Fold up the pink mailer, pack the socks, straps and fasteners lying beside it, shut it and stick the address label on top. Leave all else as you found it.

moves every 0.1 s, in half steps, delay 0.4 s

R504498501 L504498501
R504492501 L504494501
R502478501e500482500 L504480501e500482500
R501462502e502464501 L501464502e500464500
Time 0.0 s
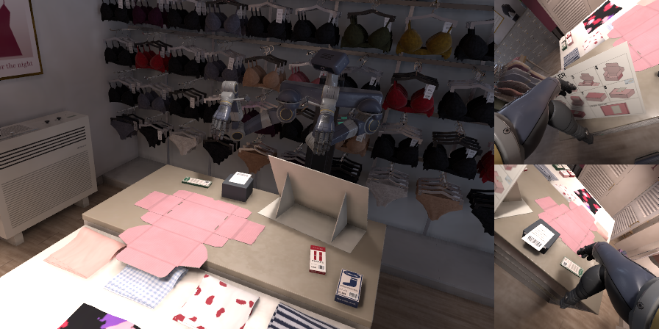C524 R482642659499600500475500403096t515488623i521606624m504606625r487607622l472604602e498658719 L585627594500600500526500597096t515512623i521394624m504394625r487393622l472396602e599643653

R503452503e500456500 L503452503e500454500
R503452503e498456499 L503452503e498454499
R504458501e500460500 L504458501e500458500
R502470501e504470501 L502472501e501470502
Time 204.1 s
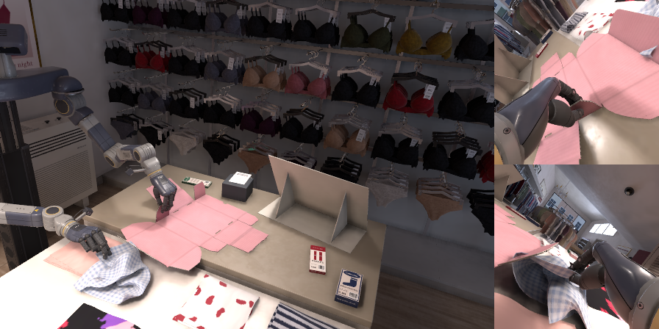C524 R398690478563569464561428467000t514536626i527548625m506551627r490543556l478542551e271672495 L430688549500600500417500556000t516461623i525449625m508449625r490457556l478458551e361664620

Ri493484492
hold
R496498499
hold
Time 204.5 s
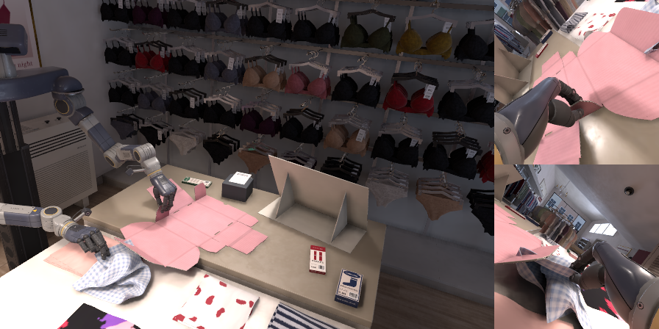C524 R397690477563569464561428466000t514537625i525550625m507551626r490543556l478542551e271672495 L430688549500600499417500556000t516461624i525450625m508449625r490457556l478458551e361664620

hold
Ri493484493
R499492502
R501482504
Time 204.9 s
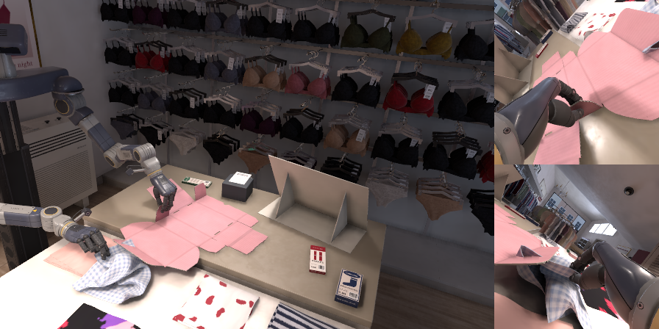C524 R397690477563569464561428466000t514537625i526549625m507551627r490543556l478542551e271672495 L430688549500600499417500556000t516461624i525450625m508449625r490457556l478458551e361664620

R500472506
R502470509i494483492
R501472511
R502474509
R502474509502500501500
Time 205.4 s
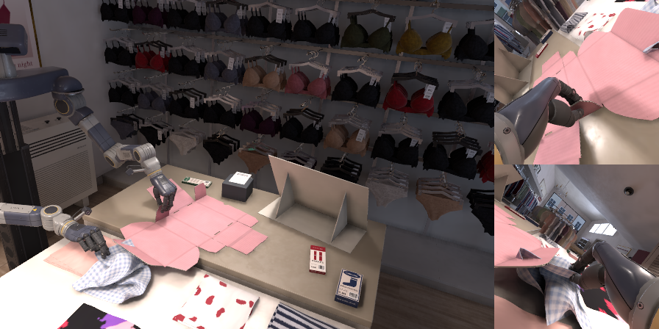C524 R397688477563569464561428466000t514537625i524549625m507550626r490543556l478542551e271671494 L430688549500600499417500556000t516461624i525450625m508449625r490457556l478458551e361664620

R503474509503502503500 Lt506474489
R504474507503504505500
R503476505503504505500
R502478507505504506500e520480481
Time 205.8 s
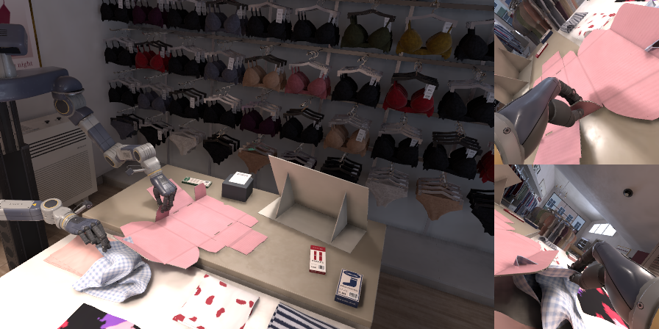C524 R398682479563569464561428466000t514537625i524549625m507551626r490543556l478542551e272670493 L430688549500600499417500556000t516461624i525450625m508449625r490457556l478458551e361664620

R503476505505504506500 Lm497514491
R503474505502504507500
R502474507503504505500
R500478506503504503500
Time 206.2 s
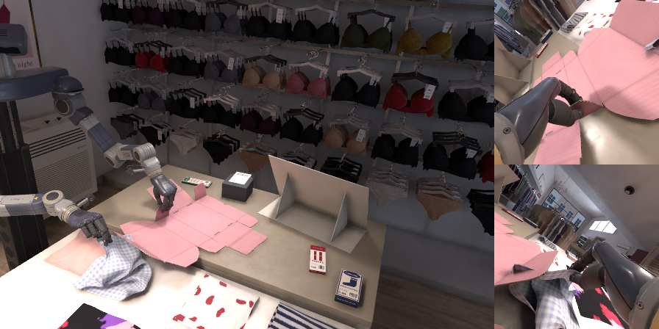C524 R399678480559572464562431463000t514537625i524549625m507551626r490543556l478542551e275667490 L430687549500600499417500556000t516461624i525449625m508449625r490457556l478458551e361664620

hold
hold
hold
hold
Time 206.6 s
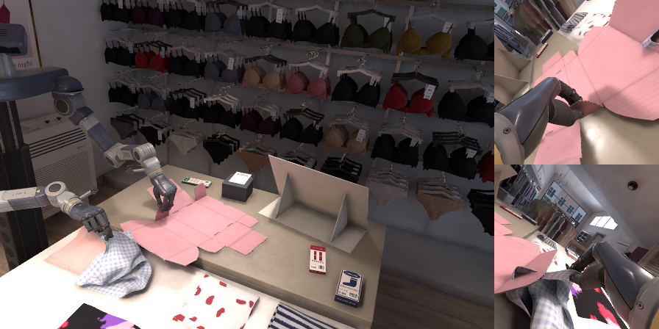C524 R399673481555575464564434460000t514537625i524549625m507551626r490543556l478542551e280664487 L430687549500600499417500556000t516461624i525450625m507448625r490457556l478458551e361664620

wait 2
L498500501
R498504506 L499492504499500502500
R499512510 L499482504498500501500
R500516513 L499474502498498501500
R502516513 L500472500498498501500
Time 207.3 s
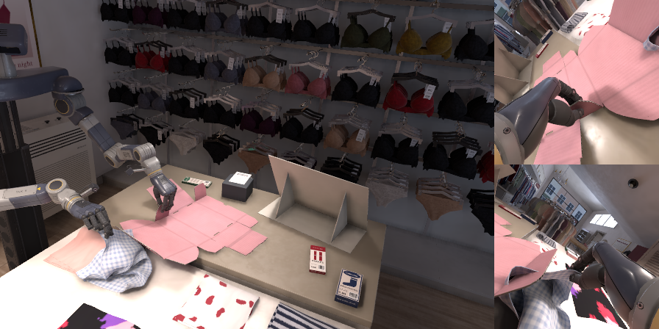C524 R399672481554576464564435459000t514537625i524549625m507551626r490543556l478542551e281663487 L430687549500600499417500556000t516461624i525450625m507448625r490457556l478458551e361664620

R503514511 L498474499498500501500
R505514510 L498476501498500501500
R505512510 L498476501498500501500
R503512511 L497476503498500501500
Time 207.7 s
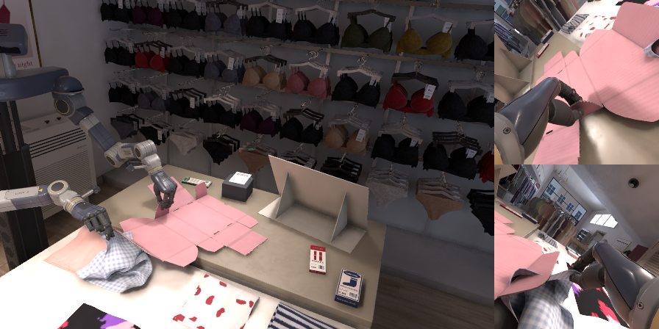C524 R400675483554576464564435459000t514537625i524549625m507551627r490543556l478542551e281664488 L430684549499600498417500556000t516461624i525450625m507448625r490457556l478458551e362663620

L497484503498500501500
Lt506474488m498513493
hold
Lm497514492
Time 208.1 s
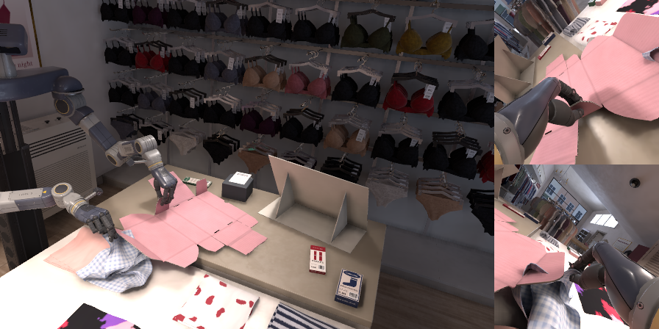C524 R401678485554576464564435459000t514537625i524549625m507551627r490543556l478542551e282665490 L430679549498600496417500556000t516461624i525450625m507449625r490457556l478458551e364661619

Lm496516490
hold
Lt506474488m497514491
Lm499513493
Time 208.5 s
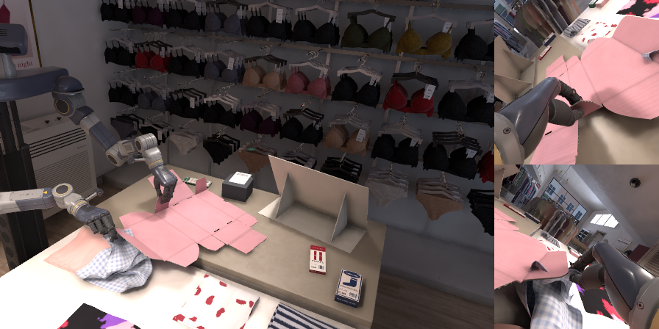C524 R401678486554576464564435459000t514537625i524549625m507551627r490543556l478542551e282666490 L430678550497600495417500556000t517461624i525449625m509449625r490457556l478458551e364661620

hold
Lm500511494
Lm503507496
hold
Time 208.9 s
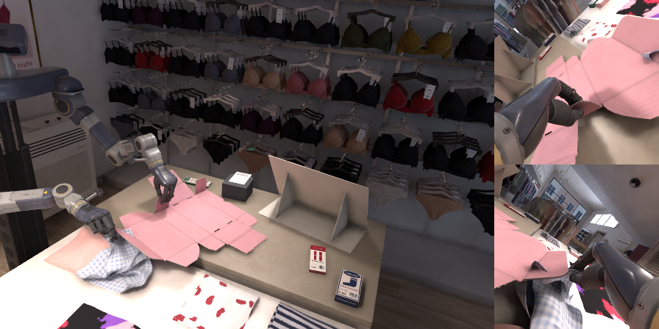C524 R401678486554576464564435459000t514537625i524549625m507551627r490543556l478542551e282666490 L430678550497600495417500556000t516461624i525449625m506449625r490457556l478458551e364661620

Li494514494m501510494
Lm499512493
Lt504476489i495515493m498514492
Li498516492m500512493
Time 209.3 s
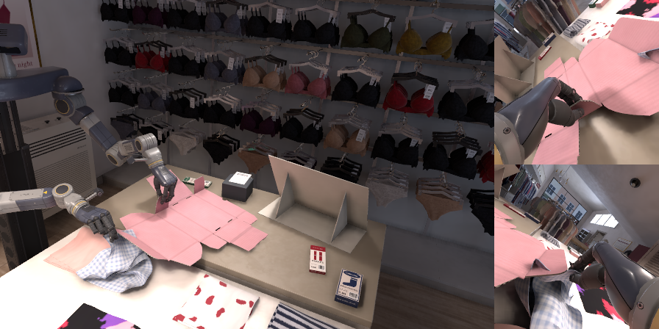C524 R401678486554576464564435459000t514537625i524549625m507551627r490543556l478542551e282666490 L430678550497600495417500556000t517461624i526449625m505449625r490457556l478458551e364661620

Li500517492m502509495
Lt504475488m497513492
Lt501475488i496514494m497514491
R502500499 L498500499
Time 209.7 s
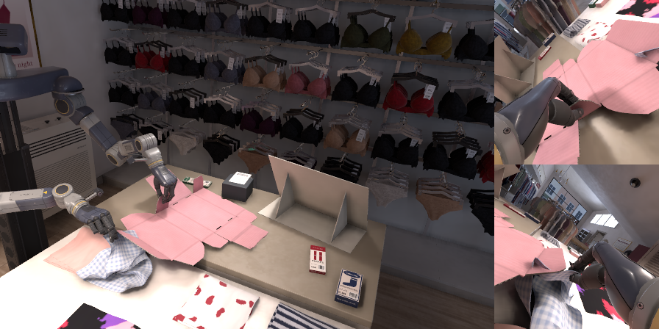C524 R401678486554576464564435459000t514537625i524549625m507551627r490543556l478542551e282666490 L430678550497600495417500556000t516461624i518449625m506449625r490457556l478458551e364661620

R510508495 L498510499502498499500m498513492
R517514491e519488493 L500520500502496499500m500509494
R519516487e521488494 L498522499502494499500i496513494m501508496
R519516487 L498522501503494497500
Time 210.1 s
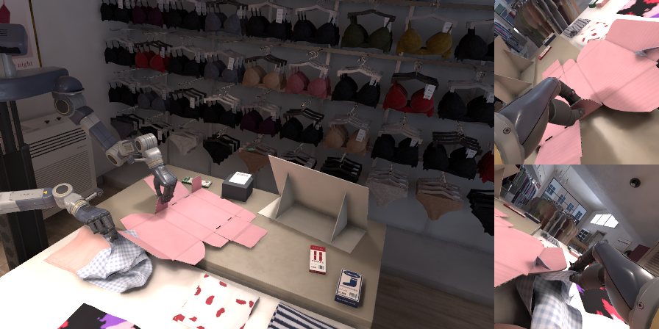C524 R401678486554576464564435459000t514537625i524549625m507551627r490543556l478542551e282666490 L430678550497600495417500556000t518461624i524449625m506449624r490457556l478458551e364661620

R516516488 L498522501503494497500t500475488m500510494
R516516490 L499520504502496499500
R514520490501498502500 L499520504502496499500
R513524491503496505500 L499518502502496499500m498512493
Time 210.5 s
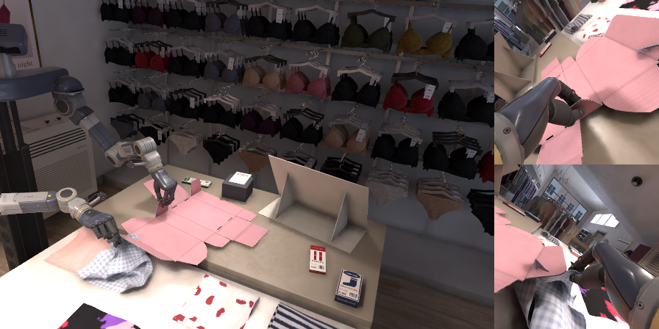C524 R405682483554576464564435458000t514537625i524549625m507551627r490543556l478542551e285664489 L430682549498600497415500553000t518461624i524449625m505449625r490457556l478458551e363662619

R511524493503494505500 L500510500
R508524494503494505500
R506524495505494506500 Lt499475488m496513492
R503520497503494505500t505533485i494485493m498484490 L498498501t499483493i498508496m497509494
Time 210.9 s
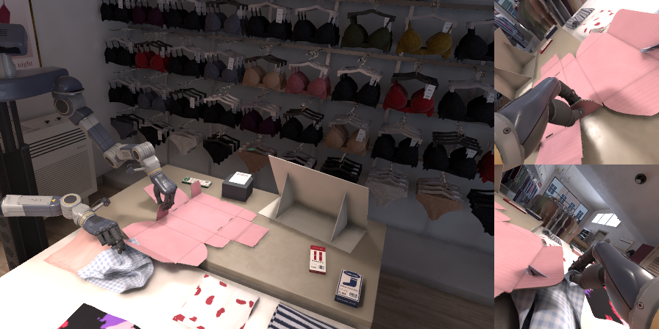C524 R409687481553577465565437459000t514537625i524549625m507551627r490543556l478542551e288663490 L431687550500600499413500550000t518461624i524449625m507449624r490457556l478458551e361664619

Rt503519492i498498499m499495495r500499502l500499501 Lt500496499i499502499m499502499
Rt502497498i500512501m500514500r500498507l501499503 L498498499t500501500i500499500m501499500
Rt501484499i499520501m500518499r500498506l501498507 Lt500502500i500497500m501498500
Rt501480500i499520500m500517499 Lt500503500i500496500m501497500
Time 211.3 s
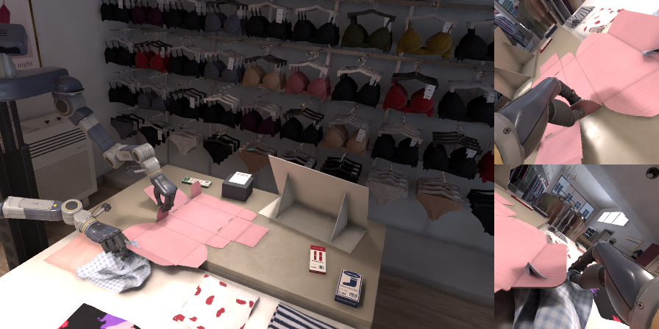C524 R411692479551580470570440460000t514537625i525549625m507551627r490543556l478542551e289662489 L431688550500600500413500550000t518462624i524449625m508449624r490457556l478458551e361664619

Rt500486501i499514499m500511499r500500502 Lt500504500i500493500m501493500r500501501l500500501
Rm500505500r500500502l500500502 Lt498513500i500487500m500484500r500502504l500500503
Rr500500502l500500502 Lt498517500i500485500m500484500r500503505l500501503
Rr500500502 Lt498512500i500485500m498485501r500501506l501502505
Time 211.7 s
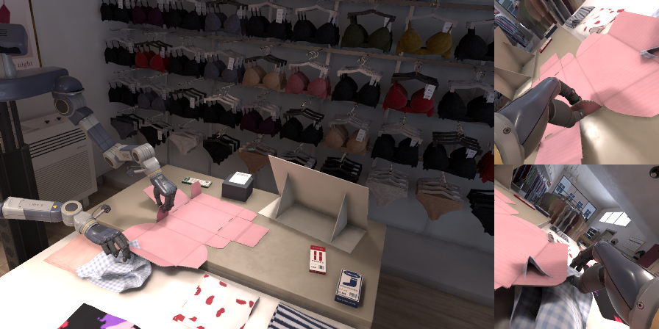C524 R411693479551581470570441461020t515530624i525563626m506566626r490540562l479540556e289662489 L431688550500600500413500550003t518465624i524447625m509447624r490457556l478458551e361664619

Rr500500502 Li500490500m498492501
Lt499501500m498496501r500500502l500500503
Lr500500502l500500502
L499498502r500500502l500500502
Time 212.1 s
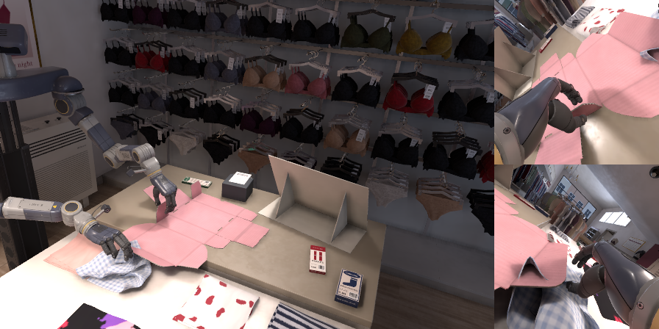C524 R411693479551581470570441461038t515521625i524573625m506573625r490540564l479539559e289662489 L431688549500600500413500550032t516479624i524432625m509431624r490460560l478459554e361664619

Lr500500502
R495496503 L499490502r500500502e510492503
R488490507 L496468499l501501501
R481484509 L491448495501502498500
R479480508502500501500 L482436482504512495500
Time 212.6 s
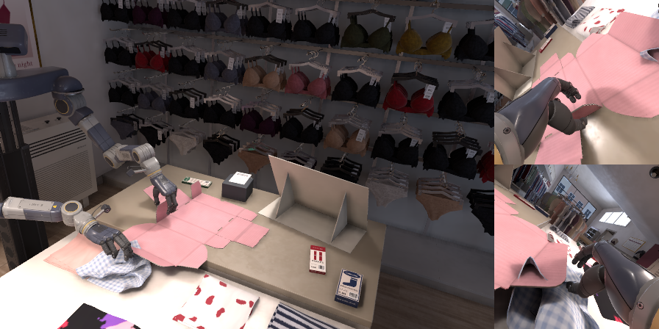C524 R411693479551581470570441461038t515521625i524573625m506573625r490540566l479539560e289662489 L431688550500600500413500550042t515481624i524425625m507425626r490460564l478460558e361664619

R479480508e489496488 L473436467507524490500
R477480506502500501500e485494487 L457452449513536485500
R475480505506498502500 L444470437516546482500
R473478500513492504500 L441476432516550482500
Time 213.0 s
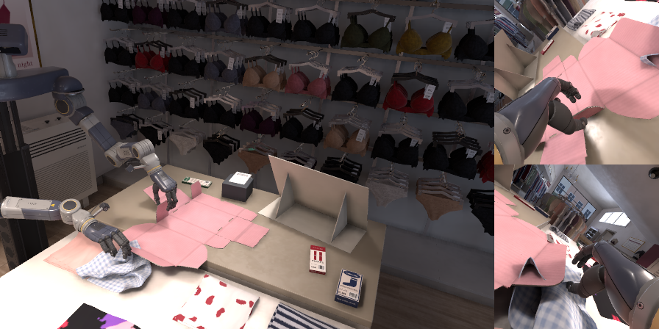C524 R409691480551580470570441461038t515521625i524573625m506573625r490540566l479539560e287662489 L431682549500600500413500550042t515481624i524425625m507425626r490460566l479461560e363662619

R473476494519490506500 L441474432514550481500
R477480487523488507500 L439470431514550481500
R480484483527486508500 L439472433514548481500
R481484482527486508500 L443480439516548482500e511472470
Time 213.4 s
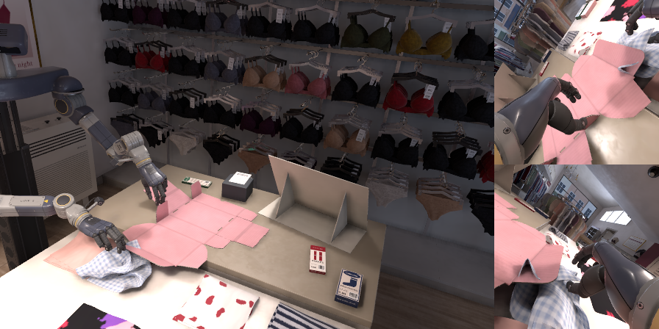C524 R405687481551582472571442460038t515521625i524573625m506573625r490540566l479539560e283662486 L423671539512599507429503571042t515481624i524425625m507425626r490460566l479461560e366658615

R480484483527486508500 L452492444516550482500e510474474
R480486483527486508500 L462508447514550481500e504482478
R482486484527486508500 L468522453514548481500
R481486486527488508500 L473528458513546483500
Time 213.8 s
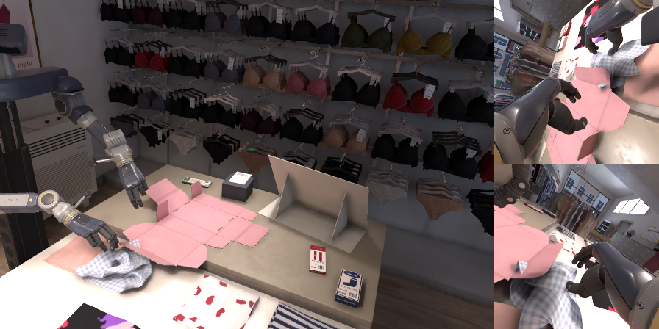C524 R400683479548587491578453458038t515521625i524573625m506573625r490540566l479539560e278655478 L411665524529595511461501592042t515481624i524425625m507425626r490460566l479461560e368653608

R482486484525488508500 L477528459512544483500
R486486483523490507500e498452485 L475530457512544483500
R488486486521490506500 L474534456513546483500
R488490492519490506500 L476530461513542485500
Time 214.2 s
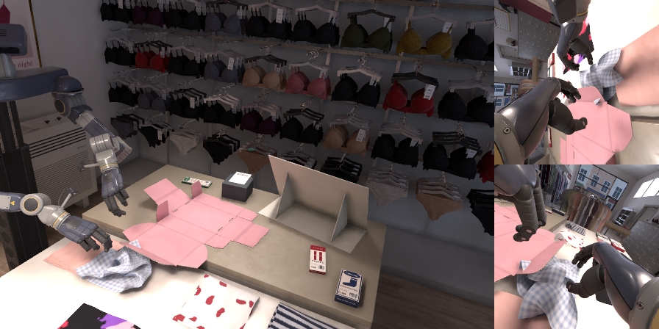C524 R396681476542590513585466459038t515521625i524573625m506573625r490540566l479539560e275639467 L403667511546588508497492600042t515481624i524425625m507425626r490460566l479461560e369649603

R489490497516492503500 L480522469510534486500
R493492502510494501500 L488510484505520491500
hold
L499498504
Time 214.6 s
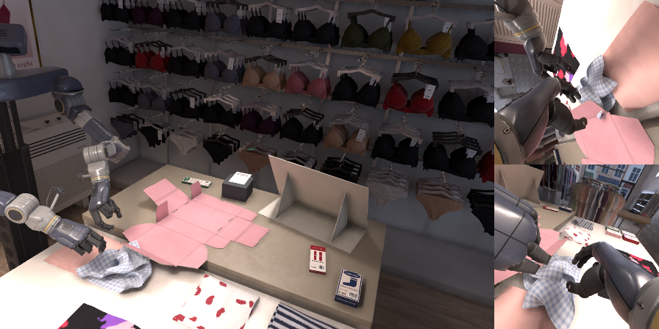C524 R392678472536588531589478461038t515521625i524573625m506573625r490540566l479539560e273628463 L398673501559581499529480594042t515481624i524425625m507425626r490460566l479461560e368647598

hold
hold
hold
hold
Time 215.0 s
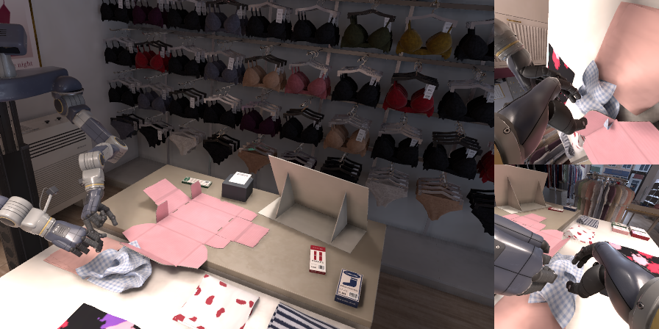C524 R391677471533586540591482463038t515521625i524573625m506573625r490540566l479539560e273631464 L396676496564577493542473587042t515481624i524425625m507425626r490460566l479461560e368645595

R499498504
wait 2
R499498504
hold
L506504502502500501500
L521516498504498499500
L531528493505498497500
L536532492505498497500
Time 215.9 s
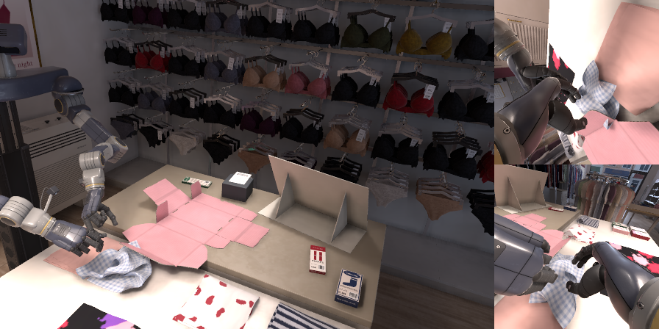C524 R391677472533586540591482463038t515521625i524573625m506573625r490540566l479539560e273631464 L396676496563577493542473587042t515481624i524425625m507425626r490460566l479461560e368645595

L533530493505498497500i500501500
L528526498502498499500
L521522500t500498500m499502499
L518520501t500493499i500502500m499504499r500500498l500499498
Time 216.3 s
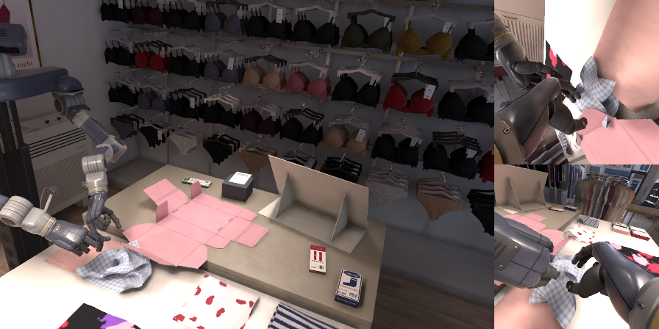C524 R391677472533586540591482463038t515521625i524573625m506573625r490540566l479539560e273631464 L400680495564577496541470586042t515481624i524425625m507425626r490460566l479461560e367644593

L518520501t500499500i500500501m500501500r499500500l500499500
L518522503t500495500i500502500m500502500r500500499l500500499
L513516504t500502501i500501500m500499501r500500501l500500501
L505508504m500499500
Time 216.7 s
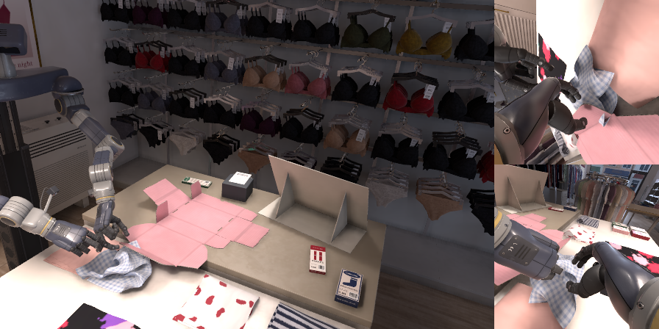C524 R391677472533586540591482463038t515521625i524573625m506573625r490540566l479539560e273631464 L406686493564576499539468586041t515481624i524426625m507426625r490460566l479461560e366642589

Lt500503500
hold
Lt500495500i500503500m500503500
Li500505500m500505500
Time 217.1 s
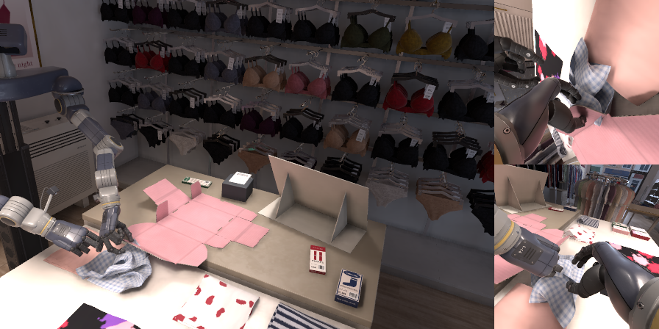C524 R391677472533586540591482463038t515521625i524573625m506573625r490540566l479539560e273631464 L410691493564576499539468586034t515477624i524428625m506428625r490460565l479461559e365642588

Lt500495500i500505500
Lt500495500i500505500m500505500
Lt500495500i500505500m500505500
Lt500495500i500505500m500505500
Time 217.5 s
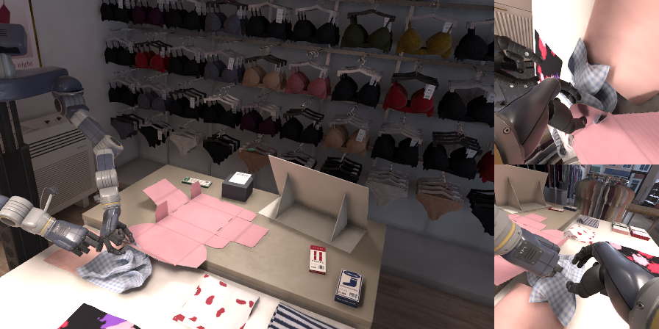C524 R391677472533586540591482463038t515521625i524573625m506573625r490540566l479539560e273631464 L411691493564576499539468586036t515478624i524428625m506427625r490460566l479461560e365642588

Lt500495500i500505500m500505500
Lt500495500i500505500m500505500
Lt500495500i500505500m500505500
Lt500494500i500505500m500505500
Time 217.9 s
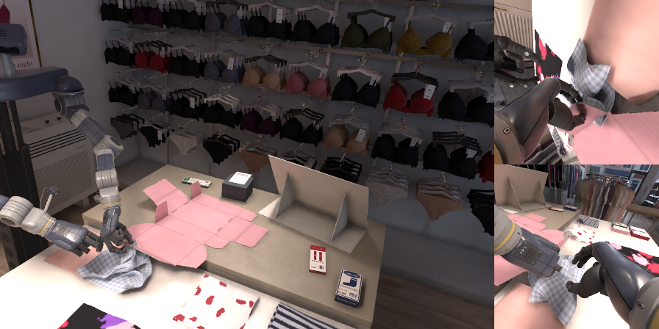C524 R391677472533586540591482463038t515521625i524573625m506573625r490540566l479539560e273631464 L411691493564576499539468586022t515472625i524435625m506434625r490460566l479461560e365642588

Lt500494500i500506500m500505500
Lt500499499i500506500m500505500
Lt500497499i500503500m500501500
Lt501486496i499504498m500505497r500500499l500500499
